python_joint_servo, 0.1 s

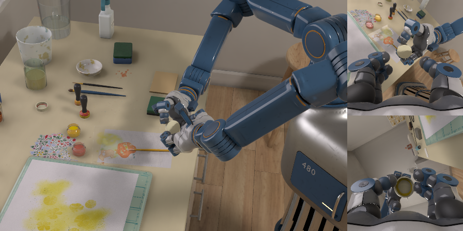R joints 96 71 58 118 61 27 36, 460 -300 168, 84 54 -4, -27 35 -90, 28, tips 0 -26 108, 15 23 108, -15 27 110. L joints -25 63 -3 83 61 48 -6, 465 -235 208, -17 -83 -54, -91 -7 40, 52, tips 0 38 116, 15 -37 117, -15 -37 117. Torso joints 179. Camera 1175 610 1142, -49 -61 -63, -80 60 5
right.servo_j([1.669, 1.231, 1.007, 2.060, 1.062, 0.478, 0.620])
right.gripper.move(0.028)
right.move_thumb(0.000, -0.026, 0.108)
right.move_index(0.015, 0.023, 0.108)
right.move_middle(-0.015, 0.027, 0.110)
left.servo_j([-0.443, 1.100, -0.055, 1.448, 1.071, 0.836, -0.101])
left.gripper.move(0.052)
left.move_thumb(0.000, 0.038, 0.116)
left.move_index(0.015, -0.037, 0.117)
left.move_middle(-0.015, -0.037, 0.117)
torso.move(0.179)

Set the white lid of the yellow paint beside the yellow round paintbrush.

right.servo_j([1.666, 1.228, 1.001, 2.055, 1.054, 0.493, 0.630])
right.gripper.move(0.026)
right.move_thumb(0.000, -0.024, 0.107)
right.move_index(0.015, 0.024, 0.109)
right.move_middle(-0.014, 0.023, 0.108)
left.servo_j([-0.442, 1.100, -0.055, 1.447, 1.072, 0.835, -0.102])
left.gripper.move(0.053)
